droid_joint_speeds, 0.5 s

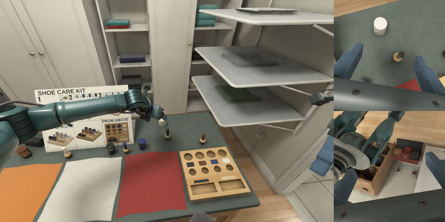R joints 82 63 -66 105 -58 115 -160, 341 -276 1163, -45 23 -86, 42 -79 -44, 110. L joints 72 43 -83 96 -132 57 -131, 603 172 1013, 61 -14 -78, -22 -97 0, 81. Torso joints 497. Base. Head 12 38. Camera 114 18 1437, 77 16 -62, 21 -98 0

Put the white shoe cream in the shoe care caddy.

[0.00, 0.00, 0.00, 0.00, 0.00, 0.00, 0.00, 0.00, -0.11, -0.47, -0.05, -0.93, 0.05, -0.24, -0.14, 0.44, 0.000, 0.000, 0.000, 0.000, 0.00, 0.00]
